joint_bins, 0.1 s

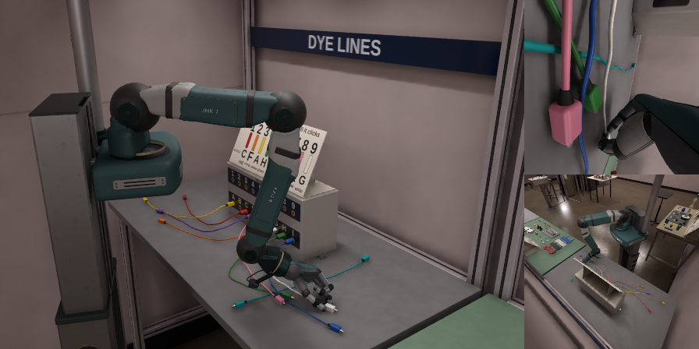R joints 15 85 114 -79 -67, 485 -142 12, 41 -68 -61, 85 53 -3, 4, tips 15 32 124, 16 59 126, 6 43 74. Torso joints 878. Base. Camera 118 -1139 737, 19 92 -34, 98 -21 -1

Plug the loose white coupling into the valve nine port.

128 128 128 128 128 0 130 137 124 130 120 124 128 128 126 128 128 128 128
